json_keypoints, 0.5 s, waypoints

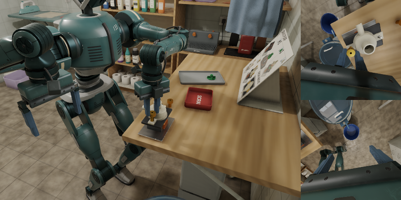R 381 -381 214, 0 0 -100, 0 -100 0, 110. L 455 -86 114, 0 0 -100, 34 94 0, 26. Base. Camera 857 -560 560, -55 64 -54, 76 65 0
{"right": {"points": [381.3, -381.2, 334.2, 381.5, -316.2, 214.2, 381.3, -446.2, 214.2]}, "left": {"points": [454.6, -85.5, 233.8, 462.9, -64.1, 113.8, 447.2, -107.1, 113.8]}, "base": [0.0, 0.0, 0.000]}

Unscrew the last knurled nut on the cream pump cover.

{"right": {"points": [381.4, -381.2, 334.0, 381.5, -316.2, 214.0, 381.4, -446.2, 214.0]}, "left": {"points": [454.4, -85.4, 233.7, 441.2, -74.0, 113.6, 469.2, -97.6, 113.9]}, "base": [-0.1, 0.0, 0.000]}
